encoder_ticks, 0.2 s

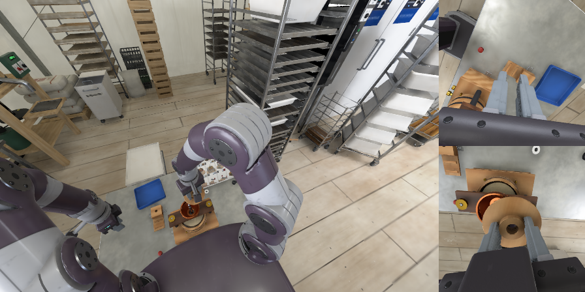R joints -31 9 15 123 -1 32 17, 318 -39 339, 1 -1 -100, 25 -97 1, 39. L joints 19 22 8 131 0 18 -89, 333 281 281, 0 0 -100, 94 34 0, 18. Torso joints 862. Base. Camera 15 -30 937, 63 -27 -73, -39 -92 0
1700,2149,2224,3449,2032,2416,2247,39,2259,2299,2143,3543,2047,2256,1040,18,862,0,0,2048

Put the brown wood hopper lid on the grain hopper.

1633,2147,2211,3434,2048,2449,2300,0,2259,2299,2143,3542,2049,2256,1039,18,861,0,0,2048
